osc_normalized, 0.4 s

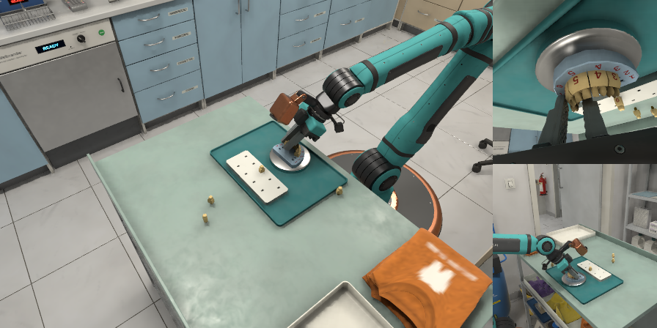R 415 -164 52, 51 -35 -79, 54 84 -2, 19. Camera 1004 286 732, -47 -50 -72, -72 69 -1

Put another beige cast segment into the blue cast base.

[0.003, 0.083, 0.194, -0.002, -0.002, 0.119, 0.66]
